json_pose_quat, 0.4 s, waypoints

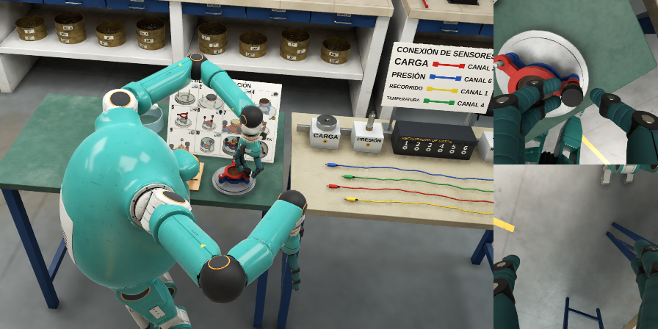R 297 -383 162, 0 0 -100, 0 100 0, 126, tips 0 -75 146, 12 74 147, -12 74 147. L 407 71 87, -1 0 -100, 38 -93 0, 33, tips 0 25 146, 12 -24 146, -12 -24 146. Base. Camera -185 -1083 1260, 34 67 -66, 91 -42 4
{"right": {"position": [0.297, -0.383, 0.162], "rotation": [0.002, 0.001, -1.000, -0.001], "gripper": 0.126, "thumb": [0.000, -0.075, 0.146], "index": [0.012, 0.074, 0.147], "middle": [-0.012, 0.074, 0.147]}, "left": {"position": [0.407, 0.071, 0.087], "rotation": [0.001, 0.982, 0.191, -0.003], "gripper": 0.033, "thumb": [0.000, 0.025, 0.146], "index": [0.012, -0.024, 0.146], "middle": [-0.012, -0.024, 0.146]}, "base": [0.000, 0.000, 0.000]}

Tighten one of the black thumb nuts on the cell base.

{"left": {"position": [0.409, 0.072, 0.087], "rotation": [0.002, 0.814, 0.581, -0.002], "middle": [-0.012, -0.025, 0.146]}}
